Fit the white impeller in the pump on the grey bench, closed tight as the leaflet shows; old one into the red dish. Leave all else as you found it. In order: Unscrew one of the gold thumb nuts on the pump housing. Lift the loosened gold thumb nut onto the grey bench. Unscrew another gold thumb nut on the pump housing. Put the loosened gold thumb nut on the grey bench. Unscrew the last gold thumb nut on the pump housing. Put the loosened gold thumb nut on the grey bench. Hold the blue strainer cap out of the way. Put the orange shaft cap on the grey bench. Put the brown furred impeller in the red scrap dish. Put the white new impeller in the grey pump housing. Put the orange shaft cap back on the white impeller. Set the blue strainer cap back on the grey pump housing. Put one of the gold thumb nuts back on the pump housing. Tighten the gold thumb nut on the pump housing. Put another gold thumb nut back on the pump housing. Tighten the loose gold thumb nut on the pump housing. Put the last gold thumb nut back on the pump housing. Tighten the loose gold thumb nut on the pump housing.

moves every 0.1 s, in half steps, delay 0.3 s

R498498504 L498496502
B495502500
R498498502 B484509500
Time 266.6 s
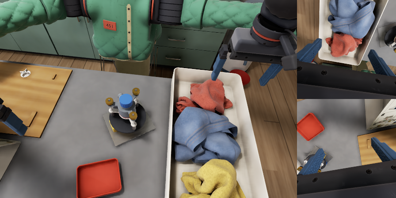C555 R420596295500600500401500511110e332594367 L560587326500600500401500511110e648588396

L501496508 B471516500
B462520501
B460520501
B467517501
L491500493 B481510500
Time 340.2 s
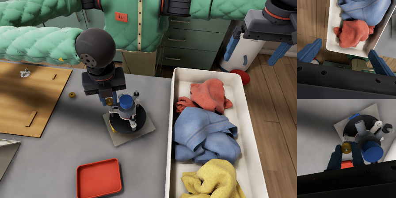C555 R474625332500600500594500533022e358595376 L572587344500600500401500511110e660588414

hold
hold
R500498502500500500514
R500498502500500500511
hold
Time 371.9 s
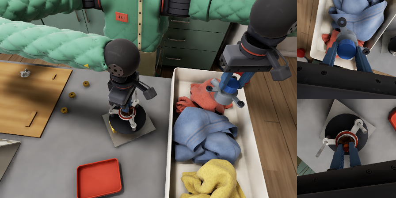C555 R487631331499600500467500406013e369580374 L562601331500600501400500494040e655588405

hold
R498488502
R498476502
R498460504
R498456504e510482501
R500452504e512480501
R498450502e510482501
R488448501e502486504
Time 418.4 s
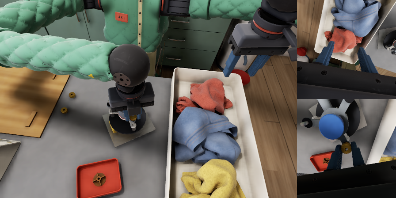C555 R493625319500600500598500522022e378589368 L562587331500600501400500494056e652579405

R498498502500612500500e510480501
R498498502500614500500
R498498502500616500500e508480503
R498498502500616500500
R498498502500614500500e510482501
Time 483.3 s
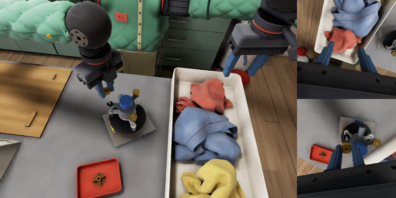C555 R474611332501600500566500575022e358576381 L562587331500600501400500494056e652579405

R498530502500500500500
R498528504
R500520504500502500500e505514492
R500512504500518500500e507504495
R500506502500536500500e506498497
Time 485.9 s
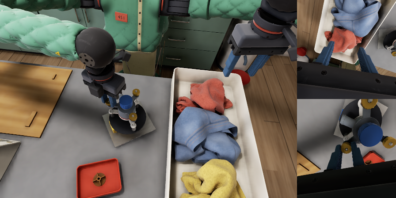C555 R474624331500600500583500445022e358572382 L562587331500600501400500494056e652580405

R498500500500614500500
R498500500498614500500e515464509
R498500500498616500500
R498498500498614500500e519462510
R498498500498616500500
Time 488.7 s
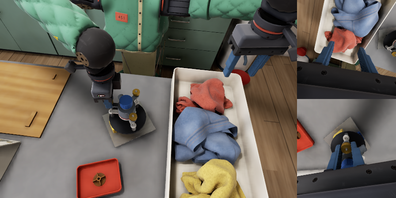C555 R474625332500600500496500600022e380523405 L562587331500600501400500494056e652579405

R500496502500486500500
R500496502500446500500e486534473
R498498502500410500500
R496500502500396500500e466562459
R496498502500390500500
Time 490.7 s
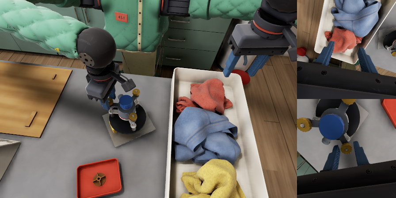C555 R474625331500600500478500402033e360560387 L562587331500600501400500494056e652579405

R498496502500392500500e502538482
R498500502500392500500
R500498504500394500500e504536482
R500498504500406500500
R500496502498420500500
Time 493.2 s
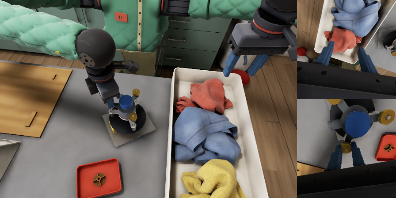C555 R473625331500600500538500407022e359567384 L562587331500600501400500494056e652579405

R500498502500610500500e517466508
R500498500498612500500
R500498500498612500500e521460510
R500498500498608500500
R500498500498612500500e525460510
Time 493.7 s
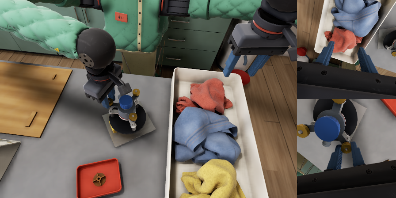C555 R473625332499600500445500417022e361558388 L562587331500600501400500494056e652580405

R500498500498608500500e527460511
R500498500498610500500e529456513
R498498500498610500500
R498498500498610500500e535456513
R498498500500608500500
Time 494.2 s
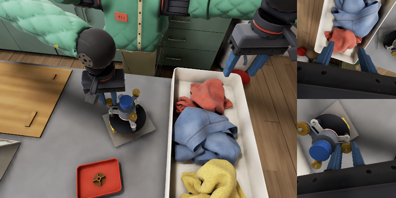C555 R474625332500600501400500500022e365546392 L562587331500600501400500494056e652579405

R498498500500608500500e543454516
R498498500500610502500
R498498500500610502500e553450519
R498498500500598502500
R496498502500558502500
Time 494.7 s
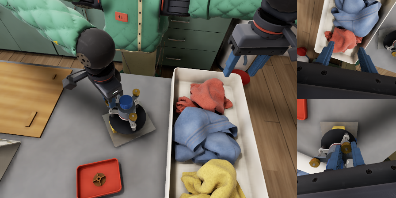C555 R474625332501600501444500583022e372533398 L562587331500600501400500494056e652579405

hold
R496498502
R496498502498500500500
hold
hold
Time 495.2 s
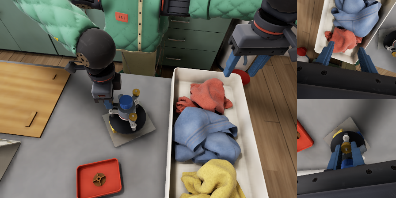C555 R474625332501600501496499600022e379524404 L562587331500600501400500494056e652579405

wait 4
R496498502500500502515
R496498502500500502511
hold
hold
R500496502
hold
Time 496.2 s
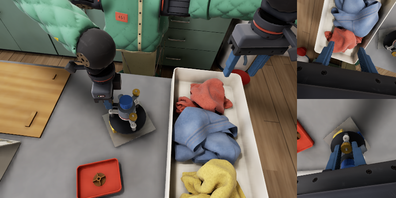C555 R474625332500600501497499600036e379524404 L562587331500600501400500494056e652579405

R500496502500482500500
R498498504500442500500e482536472
R498498502500408498500
R498498502500394498500e465560461
R498498502500392500500
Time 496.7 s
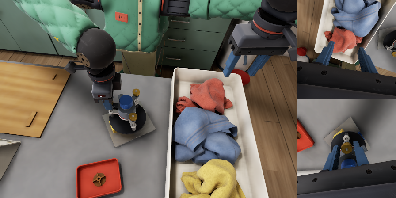C555 R474625331500600500492499600033e379524403 L562587331500600501400500494056e652579405

R498496504498392500500e477558466
R500498504500392500500
R498498502500390500500e481558466
R498498500500392500500
R498498502500390500500e487552471
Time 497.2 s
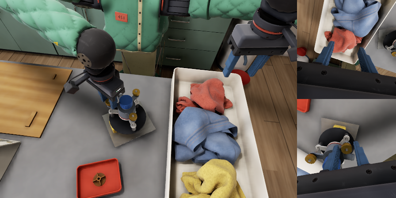C555 R474625331500600500417500556033e369537397 L562587331500600501400500494056e652579405

R498498504500392500500
R500496504500390500500e490552473
R498498502500392500500
R498498502500390500500e496548474
R498498502500390500500
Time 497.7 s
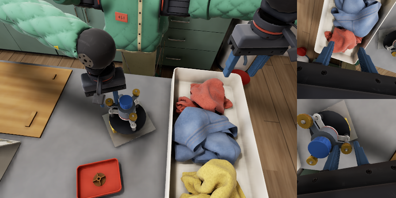C555 R474625331500600500407500462033e363550391 L562587331500600501400500494056e652579405

R500496502500390500500e498544478
R498498502500392500500
R500498502500390500500e498544480
R498498502500390500500
R500498504500390500500e502540480
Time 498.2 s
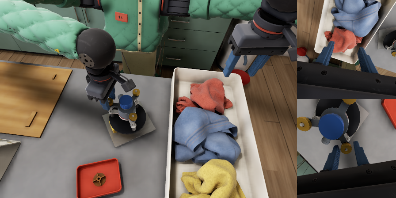C555 R474625331500600500479500402033e360561387 L562587331500600501400500494056e652579405

R498498504500392500500
R500498502498392500500e502538482
R498498502500396500500
R498496502500404500500e503532486
R498498502500424500500
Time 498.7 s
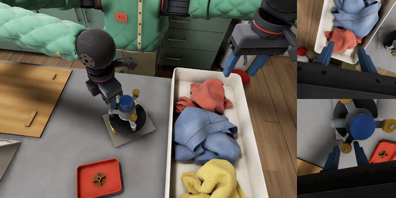C555 R474625331500600500570500429033e358570383 L562587331500600501400500494056e652579405

R500498502500444500500
R500496504500462500500
hold
R498498502
hold
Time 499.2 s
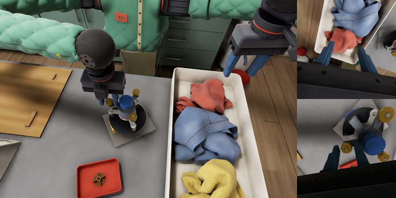C555 R474625331500600500600500496033e358577381 L562587331500600501400500494056e652580405

R498498502500500500467
hold
hold
hold
hold
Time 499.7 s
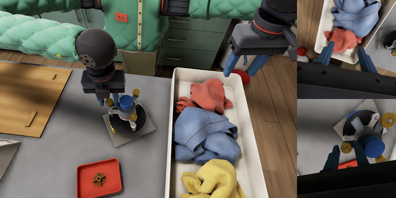C555 R474625331500600500600500504033e358578381 L562587331500600501400500494056e652580405

hold
R498498502498516500500e506498497
R498498502498556500500
R498498502498592500500e508478503
R498498502500608500500e510472505
R500498502500612500500
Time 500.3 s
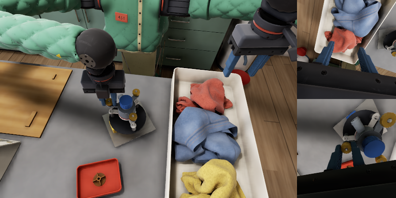C555 R474625331500600500600500501022e358577381 L562587331500600501400500494056e652580405

R500498502500612500500e512472505
R500498502498610500500
R500498502498608500500e512470505
R500498502500612500500
R500498502500612500500e515466507
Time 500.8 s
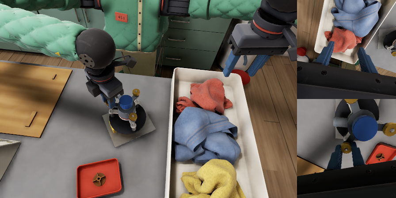C555 R474625331500600500562500421022e358569383 L562587331500600501400500494056e652580405

R500498502500610500500
R500498502500610500500e517466508
R500498500498610500500
R500498500498608500500e521464508
R500498500500610500500
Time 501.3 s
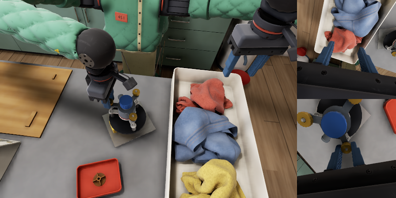C555 R473625332500600500469500405022e360560387 L562587331500600501400500494056e652580405

R500498500500608500500e525460510
R500498500498610500500
R500498500498610500500e529456513
R498498500498612500500
R498498500500612500500e535456513
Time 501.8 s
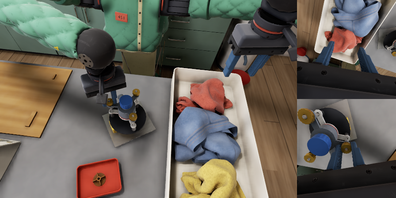C555 R474625332500600501404500472022e364549391 L562587331500600501400500494056e652580405

R498498500500610500500
R498498500500610502500e543452516
R498498500500610502500
R498498500500610502500e551450519
R498498500500596502500
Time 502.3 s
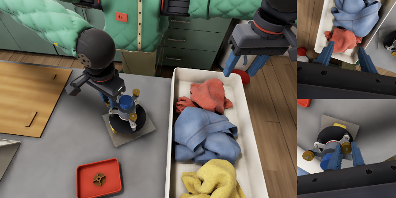C555 R474625332501600501424500564022e370537397 L562587331500600501400500494056e652580405

R498498502500552502500
hold
hold
R496498502498500500500
hold
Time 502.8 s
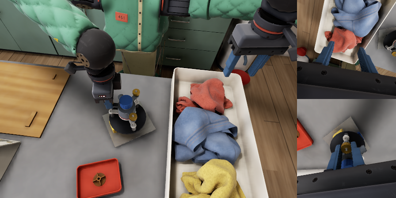C555 R474625332501600501495499600022e378525403 L562587331500600501400500494056e652580405

hold
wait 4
R498498502500500502515
R498498502500500502511
hold
R498496502
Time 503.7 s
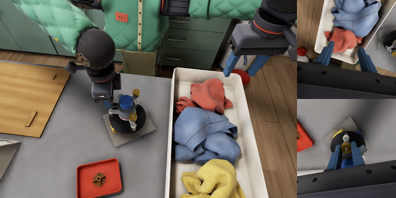C555 R474625332501600501496499600022e378525403 L562587331500600501400500494056e652579405

hold
hold
R500498504498482498500
R500498502500444498500e482536472
R496498502500410500500
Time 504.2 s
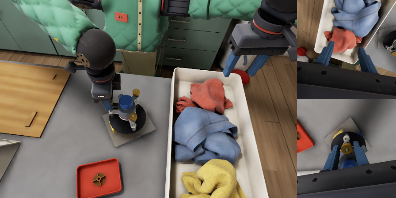C555 R474625331500600501496499600033e379525403 L562587331500600501400500494056e652579405

R496498502500392500500e470562459
R498498502500392500500
R500496502500392500500e477558464
R500498504500390500500
R498498504500390500500e481556468
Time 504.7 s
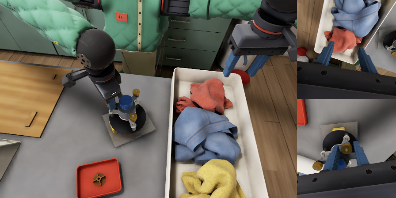C555 R474625331500600501437500577033e372533399 L562587331500600501400500494056e652579405

R498498502500390500500
R498498502500392500500e489554471
R498498502500390500500
R498498502500390500500e490550473
R500498502500390500500
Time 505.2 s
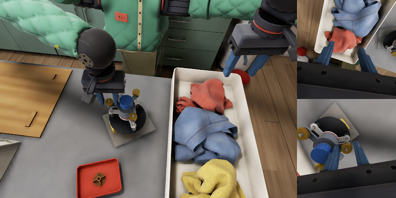C555 R474625331500600500400500490033e365546392 L562587331500600501400500494056e652579405

R500498504500390500500e494546475
R498498504500390500500
R498496502500392500500e496544480
R498498502500390500500
R498498502500390500500e500542480
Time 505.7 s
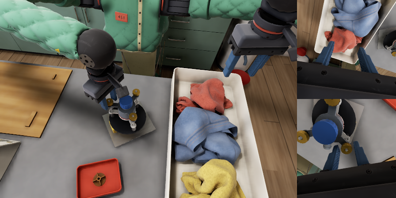C555 R474625332500600500452500412033e361557388 L562587331500600501400500494056e652579405

R498498502500390500500
R500496502500390500500e502538482
R500498502500392500500
R500496502500392500500e501538484
R498500504500390500500
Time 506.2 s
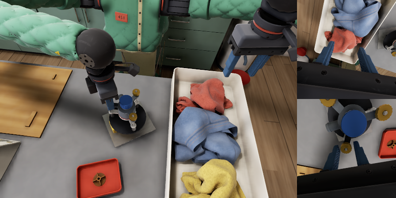C555 R474625331500600500547500412033e358567384 L562587331500600501400500494056e652579405

R498498502498390500500e501538484
R498498504500390500500
R498496502500390500500e503534486
R500498502500394500500
R500496502500408500500e503530488
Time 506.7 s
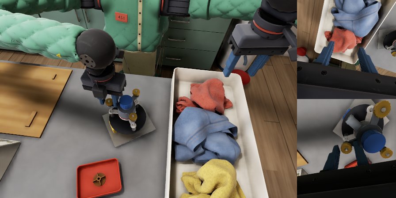C555 R474625331500600500599500489033e357576381 L562587331500600501400500494056e652579405

R500498504500422500500
R498498504500444500500
R498498502500462500500e503514494
R498498502500482500500
hold
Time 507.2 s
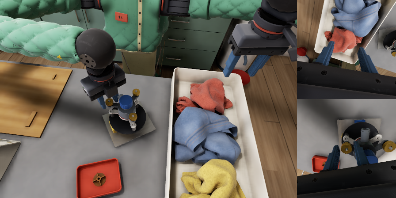C555 R474625332500600500576500565033e357583379 L562587331500600501400500494056e652579405

hold
R500496502500500498467
hold
R498498502
hold
R498498502500518500500
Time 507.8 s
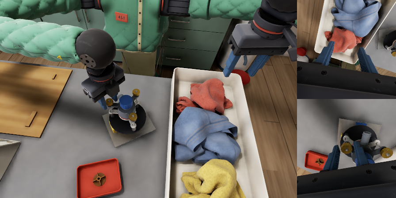C555 R474625331500600500567500574033e357584379 L562587331500600501400500494056e652579405

R498498502500560500500
R498498502500598500500e508482501
R498498502500616500500
R498498502500616500500e508472505
R498498502500618500500
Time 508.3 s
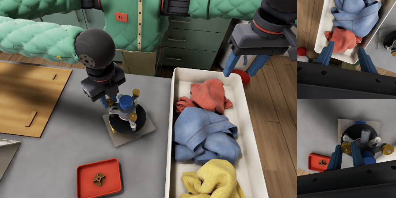C555 R474625331501600500579499561022e357583379 L562587331500600501400500494056e652579405

R498498502500616500500e510470505
R498498502500618500500
R498498502500616500500e512470505
R500498502500618500500
R500498502500618500500e516466505
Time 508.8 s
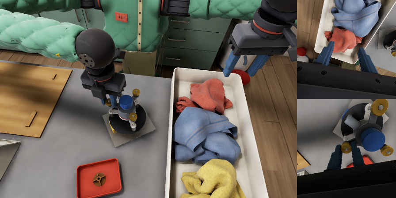C555 R474625331500600500593500463022e357575382 L562587331500600501400500494056e652580405

R500498502500618500500
R500498502500616500500e516466505
R500498502500614500500e520464506
R500498502500618500500
R500498500500616500500e519466508
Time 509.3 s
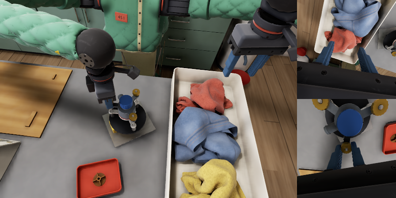C555 R474625332500600500515500401022e359565385 L562587331500600501400500494056e652580405

R500498500500618500500
R500498500500616500500e523460510
R500498500500616500500
R500498500500616500500e527458511
R498498500498616500500
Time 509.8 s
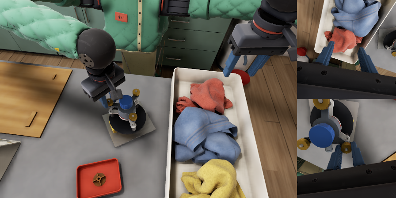C555 R474625332499600500422500437022e362555389 L562587331500600501400500494056e652580405

R498498500498616500500e531454515
R498498500498616500500
R498498500498616500500e541450516
R498498500500618500500
R498498500500618502500e549448518
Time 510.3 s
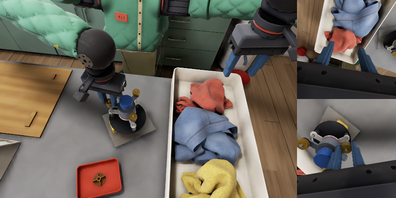C555 R474625332500600501406500535022e367542394 L562587331500600501400500494056e652580405

R498498500500600502500
R498498502498558502500
hold
hold
hold
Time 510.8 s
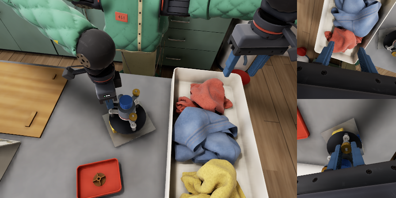C555 R474625332501600501478499598022e375529401 L562587331500600501400500494056e652580405

R498498502500500500515
R498498502500500500512
hold
hold
R498492502
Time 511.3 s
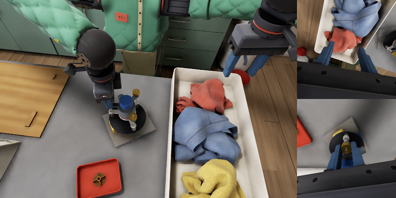C555 R474625332500600501487499599022e376528402 L562587331500600501400500494056e652579405

R498484502
R500472504e508496499
R500460504e510492503
R496452504498494500526e502496502
R485444507500474500500e484506503
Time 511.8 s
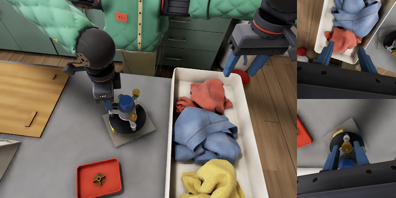C555 R474624331500600501487499599034e376527402 L562587331500600501400500494056e652579405

R466442517500454500500e461516507
R437446530500436500500e430528518
R414450542500426500500e407536530
R399450549500420500500e396542537
R401456549500424500500e406542538
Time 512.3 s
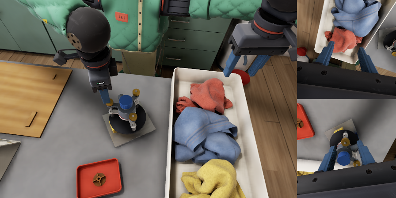C555 R471612333500600500470500595059e371526406 L562587331500600501400500494056e652579405

R410460544502430500500e419542535
R426466537502442502500e437538528
R447476527502458502500e458528518
R468486517500476500500
R485492509500490500500
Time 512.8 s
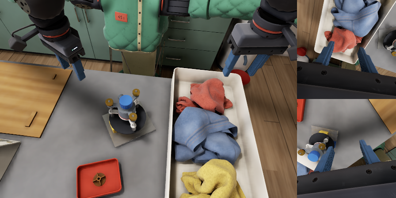C555 R448601343501600500418501557060e345534418 L562587332500600501400500494056e652579405

hold
hold
hold
hold
hold
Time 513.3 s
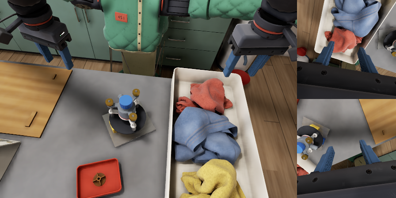C555 R440598347500600500408500538060e338538422 L562587331500600501400500494056e652580405

hold
hold
hold
hold
hold
